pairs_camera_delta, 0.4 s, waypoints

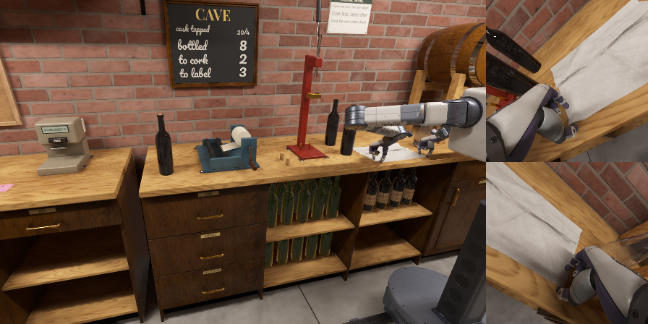R 1092 -49 1589, -1 92 39, -26 -38 89, 23, tips 15 20 124, 15 73 126, 7 43 74, -9 40 66, -22 39 59. L 769 -17 1504, -1 92 39, 27 38 -88, 23, tips 15 -20 124, 15 -73 125, 7 -44 74, -10 -40 66, -22 -39 60. Base. Camera 1480, 1 -92 -39

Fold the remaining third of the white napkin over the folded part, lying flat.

R: position x=+0 y=+4 z=+2 rotation rx=-0.2 ry=+0.1 rz=+0.2 grip=+1 thumb thumb_x=+0 thumb_y=+0 thumb_z=+0 index index_x=+0 index_y=-1 index_z=+0 middle middle_x=+0 middle_y=-1 middle_z=+0 ring ring_x=+0 ring_y=+1 ring_z=+0 little little_x=+0 little_y=+0 little_z=+0 | L: position x=+0 y=+4 z=+2 grip=+1 thumb thumb_x=+0 thumb_y=+1 thumb_z=+0 index index_x=-1 index_y=-1 index_z=+0 middle middle_x=+0 middle_y=+0 middle_z=+0 ring ring_x=+0 ring_y=+0 ring_z=+0 little little_x=+0 little_y=+0 little_z=+0
